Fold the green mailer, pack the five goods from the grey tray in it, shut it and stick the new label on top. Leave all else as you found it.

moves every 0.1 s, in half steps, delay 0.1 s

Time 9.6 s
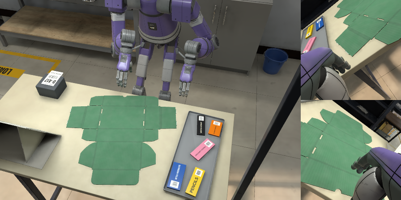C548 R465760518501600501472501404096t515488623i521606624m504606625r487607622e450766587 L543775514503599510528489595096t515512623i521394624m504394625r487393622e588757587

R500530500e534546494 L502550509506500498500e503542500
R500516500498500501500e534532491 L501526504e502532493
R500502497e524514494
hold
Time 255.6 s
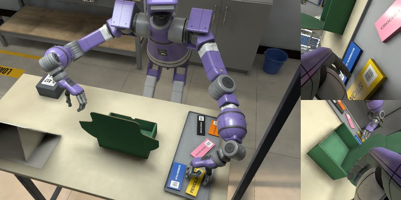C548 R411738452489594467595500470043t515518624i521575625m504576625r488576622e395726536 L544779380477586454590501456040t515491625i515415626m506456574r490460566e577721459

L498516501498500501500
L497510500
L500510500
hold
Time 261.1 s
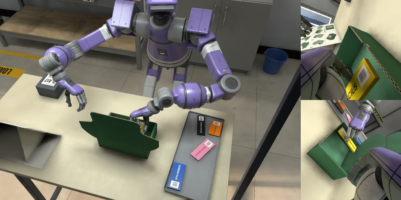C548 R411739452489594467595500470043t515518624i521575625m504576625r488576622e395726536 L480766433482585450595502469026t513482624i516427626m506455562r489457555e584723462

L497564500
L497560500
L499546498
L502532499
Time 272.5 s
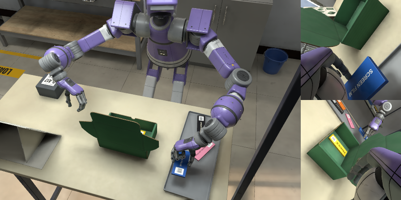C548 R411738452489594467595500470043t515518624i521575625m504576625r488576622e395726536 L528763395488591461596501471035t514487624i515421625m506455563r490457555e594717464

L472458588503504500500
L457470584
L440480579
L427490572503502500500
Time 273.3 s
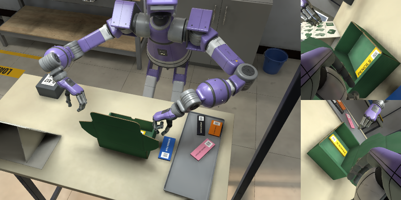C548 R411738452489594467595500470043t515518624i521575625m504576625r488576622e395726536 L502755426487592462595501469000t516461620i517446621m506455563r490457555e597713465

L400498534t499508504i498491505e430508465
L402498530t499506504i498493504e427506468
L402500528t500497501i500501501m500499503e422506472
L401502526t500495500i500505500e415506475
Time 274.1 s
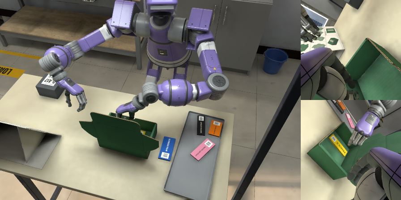C548 R411739452489594467595500470043t515518624i521575625m504576625r488576622e395726536 L464757437487592463595501469000t515462624i516443626m506456574r490460566e568715455

L474586505t500496500i500505500
L491596502t500498499i500504499
L499580498t501490497i502512496m500500498r500499498
L502558499t501482493i503518492m500500497r500500497
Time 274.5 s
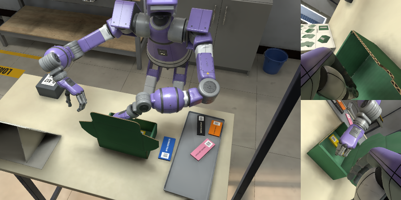C548 R411738452489594467595500470043t515518624i521575625m504576625r488576622e395726536 L459775438487592463595501469000t515460624i516447626m506456574r490460566e560724457

L502532499t502479492i504520491m500500497r500500497
L502516499i502520491m500500497r500500497
Lm500500497r500500497
Lm500500497r500500497
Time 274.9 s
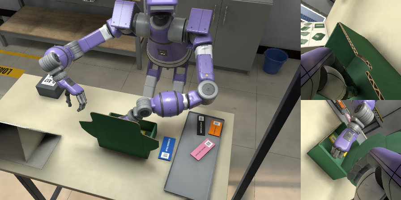C548 R411738452489594467595500470043t515518624i521575625m504576625r488576622e395726536 L459781438486592463595501469000t514457624i517448626m506456570r490460562e560728459

Lm500500497r500500497
Lm500500497r500499497
Lt503482492i503519491
Lt502494497i501507497m500500501r500500501
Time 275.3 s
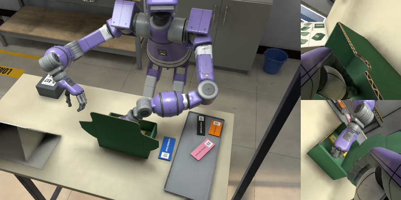C548 R411738452489594467595500470043t515518624i521575625m504576625r488576622e395726536 L459781438486592463595501469000t514457624i517449625m506456566r490459558e560728459

Lt501518501i498482501m500500505r500501505
Lt501535501i498464500m500500506r500501507
Lt501532501i498469500m500500506r500500506
Lt500522500i499480499
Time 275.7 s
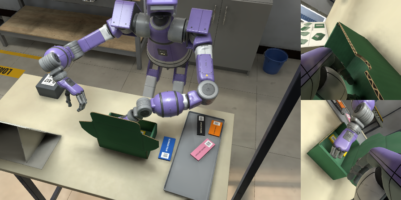C548 R411738452489594467595500470043t515518624i521575625m504576625r488576622e395726536 L459781438486592463595501469025t515480625i515424627m506456571r490460564e560728459

Lt500509499
hold
hold
hold
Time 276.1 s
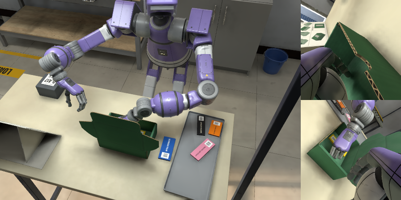C548 R411738452489594467595500470043t515518624i521575625m504576625r488576622e395726536 L459781438486592463595501469044t515494624i515413626m506456574r490460566e560728459

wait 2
L500480503
L501456504
L502428503e507462487
L507418502e511454484
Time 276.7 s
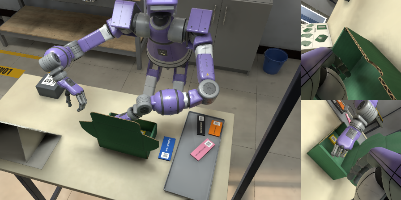C548 R411738452489594467595500470043t515518624i521575625m504576625r488576622e395726536 L459775438486592462595502469044t515494624i515413626m506456574r490460566e561727458

L520414500503500500500e519452485
L535418496506500498500
L557438489509498495500
L575460482512498496500
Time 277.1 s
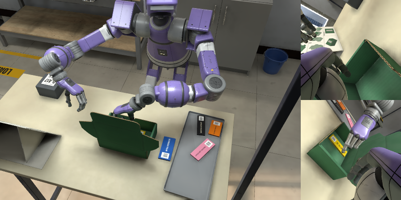C548 R411738452489594467595500470043t515518624i521575625m504576625r488576622e395726536 L464758438487593464595502469044t515494624i515413626m506456574r490460566e565717455

L586484477515498496500
L592496475514498495500
L590504476512498496500
L592506475511500494500e564492521
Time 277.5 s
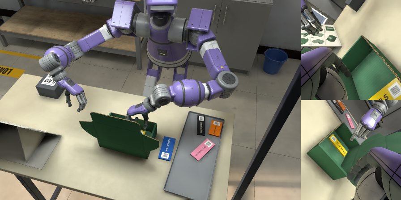C548 R411738452489594467595500470043t515518624i521575625m504576625r488576622e395726536 L482755434490596472596501471045t515494624i515413626m506456574r490460566e578714457

L592508475509500495500e563492522
L589512474e560496525
L590518473504498499500
L586516474
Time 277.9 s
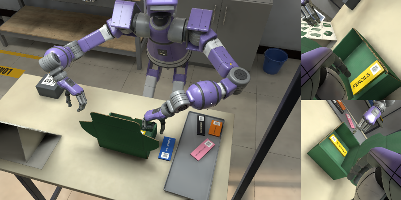C548 R411739452489594467595500470043t515518624i521575625m504576625r488576622e395726536 L501757429492597477596501471045t515494624i515413626m506456574r490460566e591714462

L570514479502500499500
L549510485
L524504492
hold
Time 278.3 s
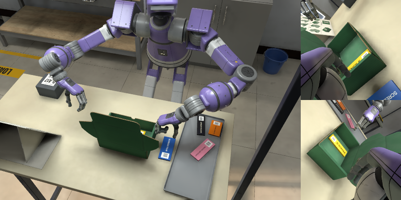C548 R411738452489594467595500470043t515518624i521575625m504576625r488576622e395726536 L514759425492597478596501471045t515494624i515413626m506456574r490460566e600714467

hold
hold
L502514496504500499500
L504528492510500497500
L504546489513500497500
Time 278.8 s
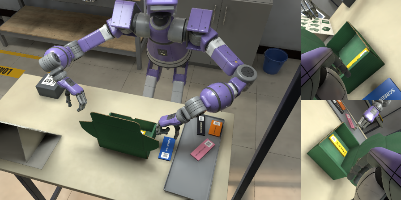C548 R411738452489594467595500470043t515518624i521575625m504576625r488576622e395726536 L514761424493598480596501471045t515494624i515413626m506456574r490460566e600714467

L501554489513500497500
L501562492510500500500e482520496
L498558494t500497500i500502500
L499548498t500496500i500503500
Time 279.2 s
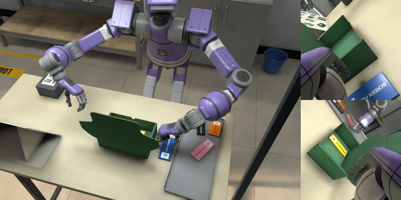C548 R411738452489594467595500470043t515518624i521575625m504576625r488576622e395726536 L515772423494599488596503471044t515494624i515413626m506456574r490460566e596719466

L498534501t501489500i501509500m500500498r500500498
L498518501t500498500i500501500m500500501r500501500
Lt500502500i500498500m500500501
Lr500500501
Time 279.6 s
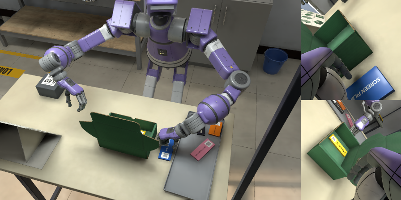C548 R411738452489594467595500470043t515518624i521575625m504576625r488576622e395726536 L514779423493599488596503471035t515488624i515418626m506456574r490460565e594722466

hold
hold
L500506500
L498514501
L497516502
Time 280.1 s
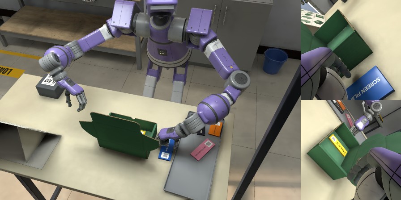C548 R411738452489594467595500470043t515518624i521575625m504576625r488576622e395726536 L514779423494599488596503471041t515491624i515415626m506456574r490460566e594722466

L497512502
L496508501
L496508501
L498510501
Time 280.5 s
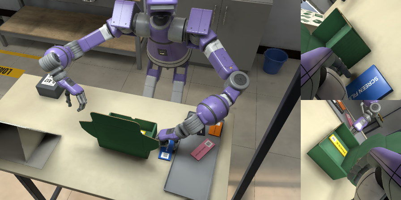C548 R411738452489594467595500470043t515518624i521575625m504576625r488576622e395726536 L514781423494599488596503471042t515493624i515415626m506456574r490460566e594723466

L500510500
L501512502t500497501
L500512500503500500500
Lt500498500
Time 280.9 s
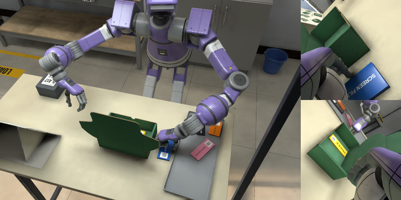C548 R411738452489594467595500470043t515518624i521575625m504576625r488576622e395726536 L514782423494599488596502471042t515493624i515415626m506456574r490460566e594723466

R500500500 Lt500498500
L500506500
Lt500498500
Lt500497500i500502500
L500504500t500496500i500504500
L500502500t500493500i500507500
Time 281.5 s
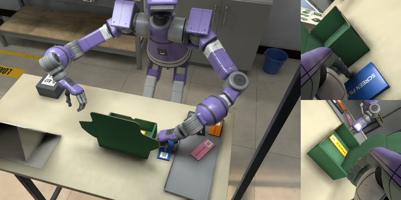C548 R411738452489594467595500470043t515518624i521575625m504576625r488576622e395726536 L514782423495599488596502472041t515492624i515415626m506456574r490460566e593723466

Lt500488500i500511500
Li500511500
Lt501496500i501504499m500500499
Lt502487499i502512498m500500497r500500497
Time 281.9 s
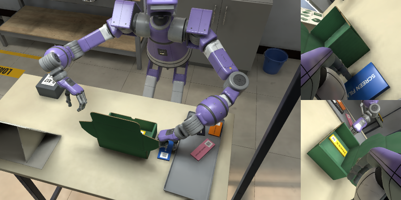C548 R411738452489594467595500470043t515518624i521575625m504576625r488576622e395726536 L514782423495599489596502472036t514490625i515421626m506456574r490460566e593723466

Lt502477497i502521496
Lt502475497i502522496m500500497r500500497
Lt502474496i502523495m500500497r500500497
Lm500500497
Lm500500497r500500497
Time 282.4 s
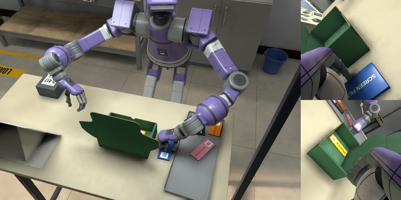C548 R411738452489594467595500470043t515518624i521575625m504576625r488576622e395726536 L514782423495599488596502472035t514490625i515423625m506456570r490460562e593723466

L498502501m500500497r500500497
hold
Lm500500497r500499498
Lt502476497i503521496m500500497r500499498
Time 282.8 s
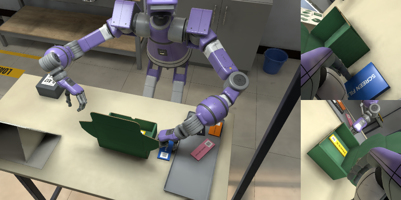C548 R411738452489594467595500470043t515518624i521575625m504576625r488576622e395726536 L514782423495599488596502471035t514490624i515423625m506456567r490460559e593723466

L498494501t501479497i502518496
L500486500t502481498i502517497m500499498r500499499
L502468499t501483498i501515498
L503452500t501484498r500499499
